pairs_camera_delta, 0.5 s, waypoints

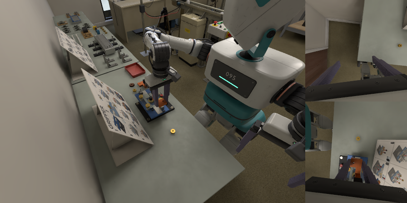R 42 1 698, 5 68 73, -87 39 -31, 44. L 324 180 418, 5 68 73, -70 -50 51, 128. Base. Camera 651, -5 -68 -73

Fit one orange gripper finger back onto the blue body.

R: position x=-5 y=+0 z=+22 rotation rx=+0.1 ry=+0.0 rz=+0.0 grip=-10 | L: position x=+0 y=+0 z=+0 | base forward=+0 left=+0 turn_left=+0.0
